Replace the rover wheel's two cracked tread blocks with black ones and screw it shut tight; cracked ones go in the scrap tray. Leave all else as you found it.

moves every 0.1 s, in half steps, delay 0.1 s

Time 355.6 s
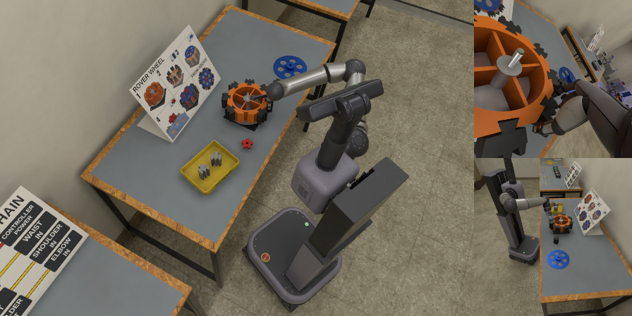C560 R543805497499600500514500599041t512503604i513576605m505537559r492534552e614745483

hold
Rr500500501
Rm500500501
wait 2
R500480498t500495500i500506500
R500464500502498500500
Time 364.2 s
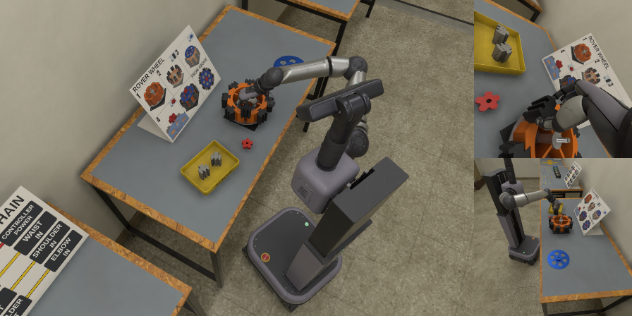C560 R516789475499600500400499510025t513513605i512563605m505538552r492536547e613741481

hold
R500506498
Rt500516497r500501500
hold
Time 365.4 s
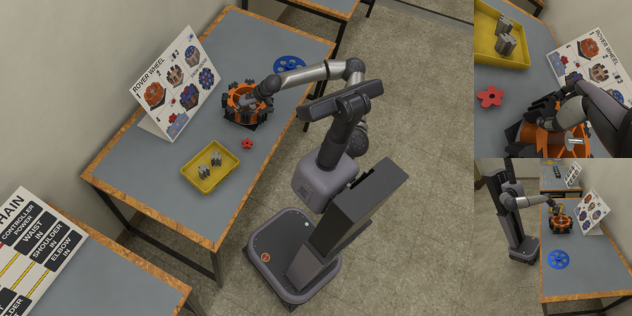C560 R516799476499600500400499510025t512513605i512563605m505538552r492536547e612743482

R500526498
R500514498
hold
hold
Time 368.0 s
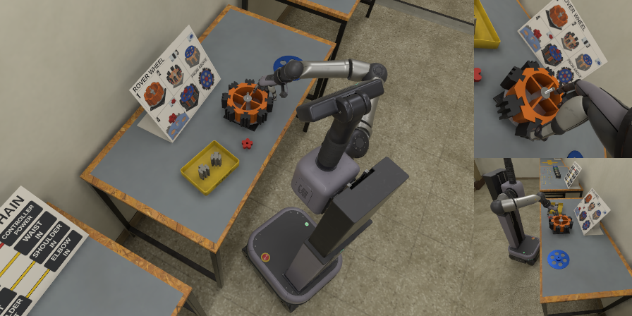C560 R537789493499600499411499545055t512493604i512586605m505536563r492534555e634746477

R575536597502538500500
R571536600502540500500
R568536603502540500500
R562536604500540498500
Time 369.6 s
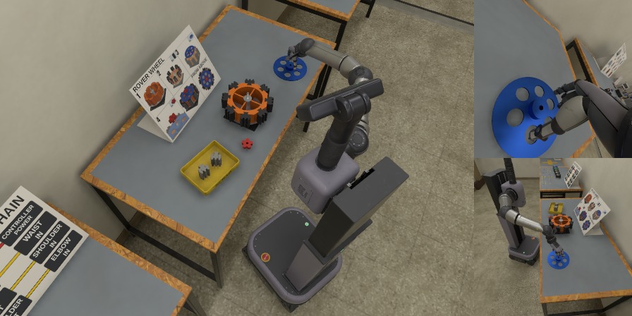C560 R574815566500600499478501598055t512493604i512586605m505536563r492534555e623756483

hold
hold
hold
Ri501500500
Rt500499500i502501500m499501509
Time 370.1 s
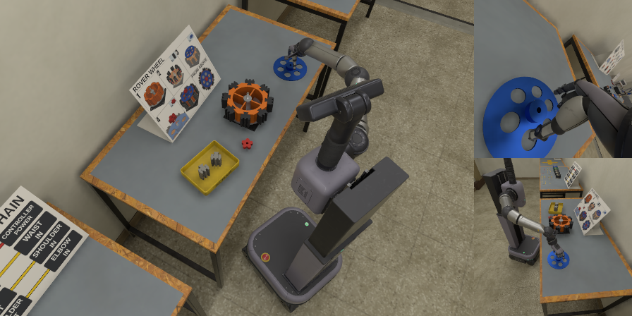C560 R574816568500600500480500598055t512493604i512586605m505536563r492534555e621756484

R500498498t500498500i505502500m499512529
Rt500497500i506503500m499531539
Ri505502500m501549531
Rt500498500m501537514
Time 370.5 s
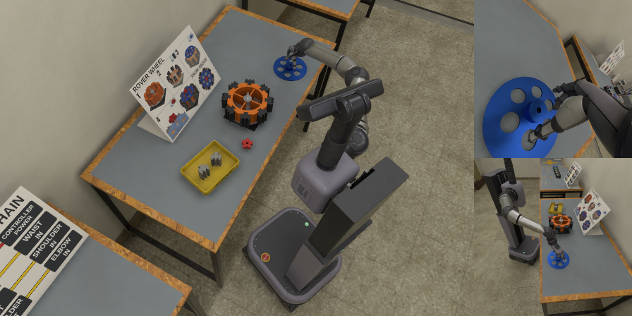C560 R574816568500600500480500598068t512491604i518589604m504555599r492534555e621756484

Rm501523502
Rm500510499
hold
R498510499t500510502i500492501m500490500
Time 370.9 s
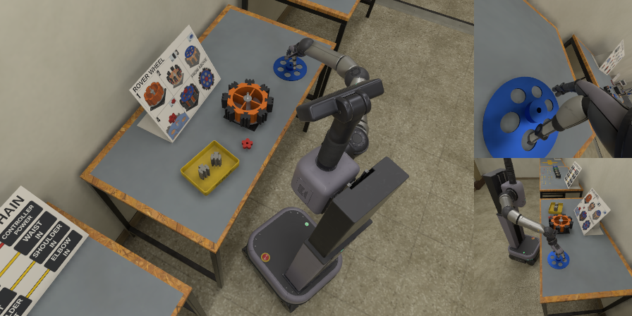C560 R574816568500600500480500598081t512489603i520589604m505588605r492534555e621756484

R498532499500502500500t500513501i500489501
R496542499t500514501i500488500m500489500
R498536499t500510500i500489500m500489500
R498522499t500512500i500489500m500488500
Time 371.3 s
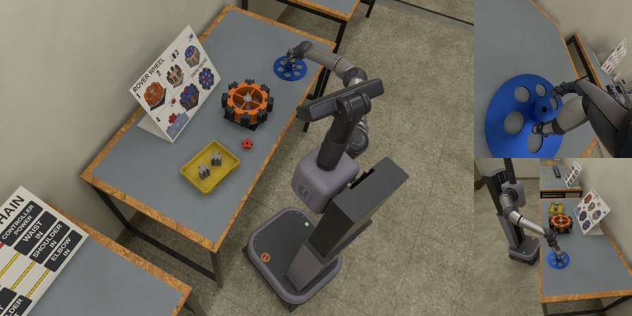C560 R574821568500600500481500598060t512503605i520576605m505576606r492534555e619758484

R500510498t500512500i500488500m500488500
Rt500511500i500489500m500487500
Rt500498500i500488500m500487500
Rt501503500i500497500m500498499
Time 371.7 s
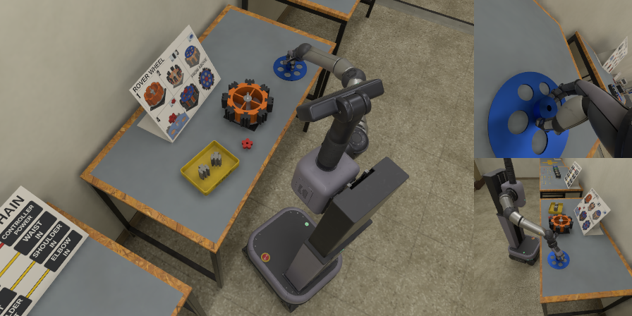C560 R574823568500600500481500598039t512512605i520563606m505563606r492534555e618759484

Rt501516497i499495498m500494496r500500499
Rt502529493i499492497m500491495r500500497
Rt503531492i499489497m500488496
Rt503530492i499486497m500485496
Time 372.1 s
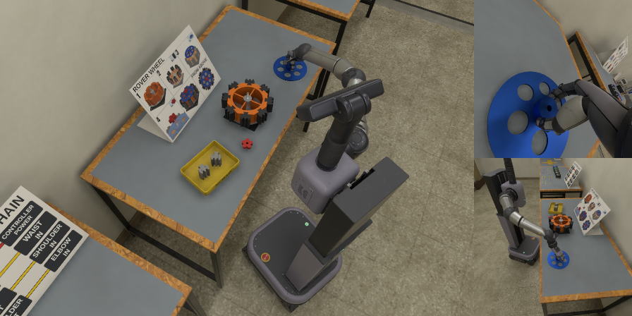C560 R574823568500600500481500598037t512513604i520562605m505562605r492534553e618759484

Ri498485497r500500498
Rm499485495r500500498
Rr500500498
hold
Rr500500498
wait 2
R499478496r500501499
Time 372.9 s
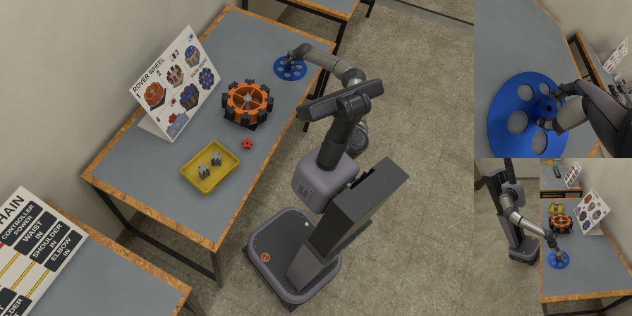C560 R574823568500600500481500598036t512513605i520562605m504561605r492534549e618759484

R497456495
R488422484e519474493
R476400471
R462396452r500501499
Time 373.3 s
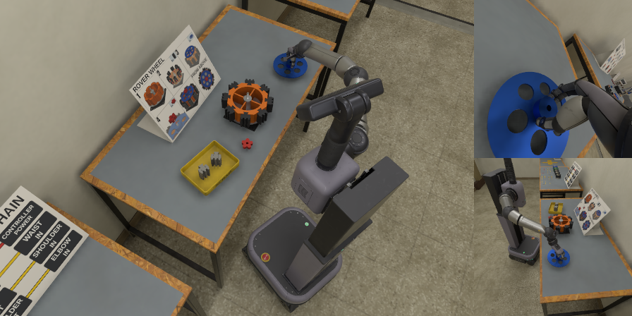C560 R573816567500600500481500598036t513513605i519562605m504561605r492535548e620757484

R449404434
R436422421
R429436410e506470492
R424448405
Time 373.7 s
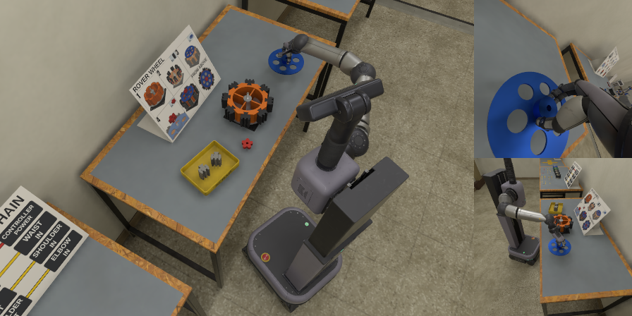C560 R564800556500600500481500598036t513513605i519562606m504561605r492536547e624749482

R423454403
R421456404
R421456402
R421456402e468470497
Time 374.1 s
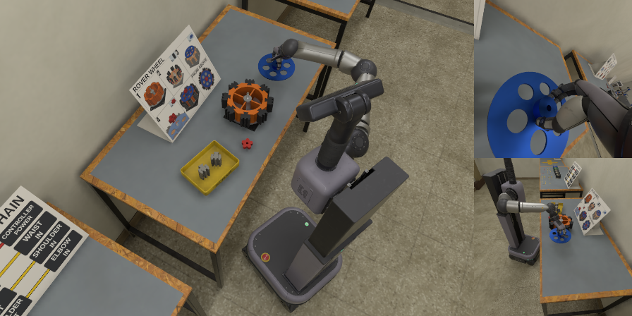C560 R550793539500600500481500598036t513513605i519562606m504561605r492536547e623744480

R421456402
R423456403
R423456403
R423460401e445466493
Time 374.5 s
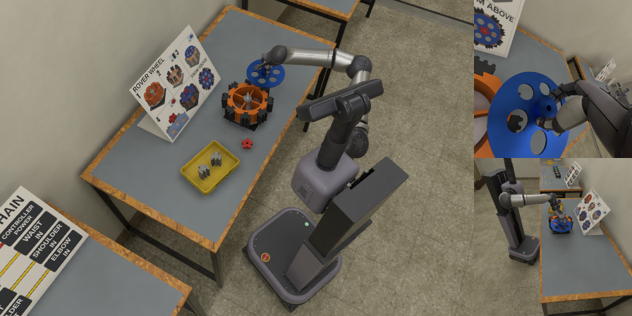C560 R537786523500600500481500598036t513513605i519562606m504561605r492536547e616738480

R421464402
R424486405
R430508414t501530491i499485496
R452526438
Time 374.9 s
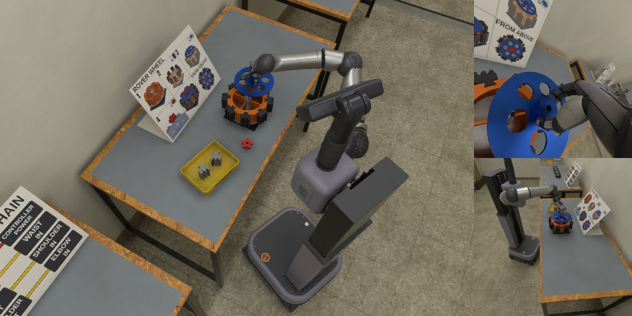C560 R523781506500600500481500598036t513513605i519562606m504561605r492536547e606732478

R473534465e472510503
R490526486
R497514495
R499504496
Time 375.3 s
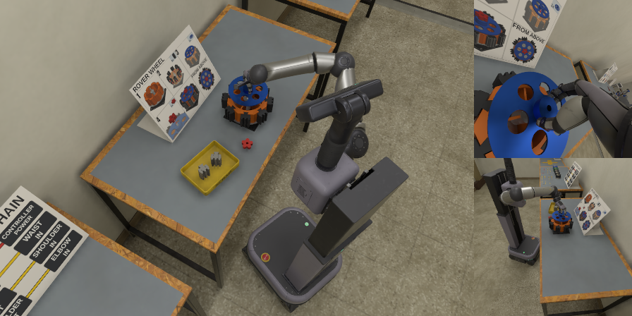C560 R519787500500600500481500598036t512513604i520562605m504562605r492536547e599732478

hold
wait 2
R499502496
R499508496
R499510496
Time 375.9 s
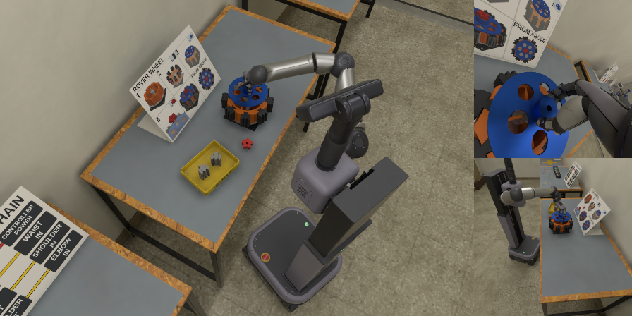C560 R519787500500600500481500598036t512513604i520562605m504562605r492536547e599733478

R499508496
R501506496
R501510498
R500516498
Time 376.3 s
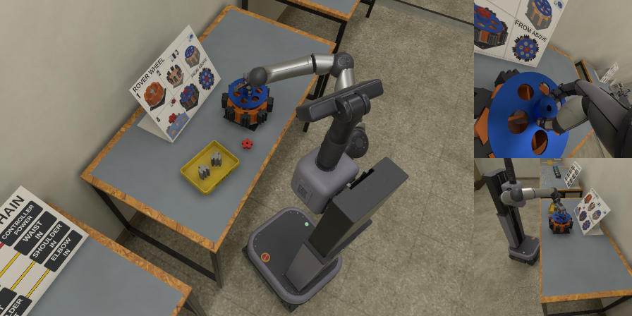C560 R518789500500600500481500598036t512513604i520562605m504562605r492536547e599733478

R500524498
R499532496
R499534496t503529492m501485495
R499530496
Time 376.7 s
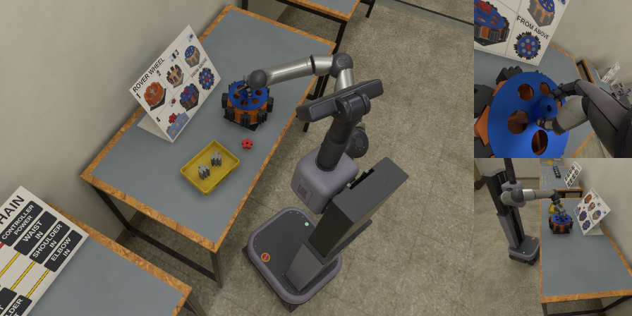C560 R519794500500600500481500598036t511513604i520562605m504562605r492536547e598734479

R500522498
R500512498
hold
hold
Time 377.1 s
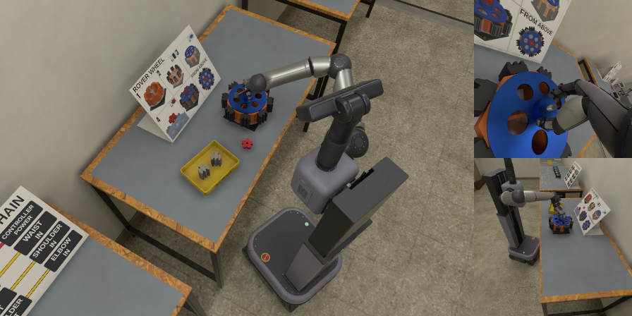C560 R519798500500600500481500598036t512513605i520561605m506562605r492536547e597736479

Rt503523495i498489498m499489497
Rt501508499i499496499m500496499
Rt500499500i500501500m500501500
Rt500498500i500502500m500502500
Rt500497500i500503500m500503500
Rt500496500i500504500m500504500
Rt500491500i500511500m500511500r500499504
Rt501492500i500511500m500511500r500498505
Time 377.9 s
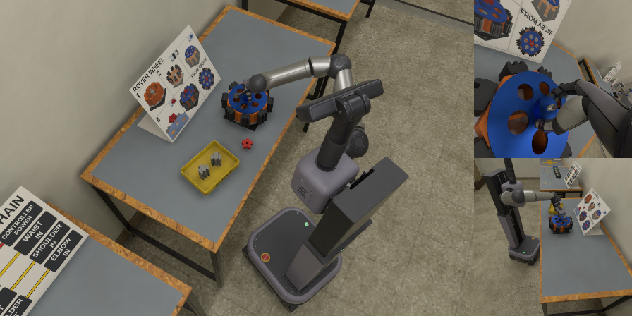C560 R519798500500600500481500598044t512509605i520565605m506566606r492536547e597736479

Rr500499506
Rt501498500r500499505
R500494498t500496500i499505500m499505500
R500478498t500494500i499508500m499507500
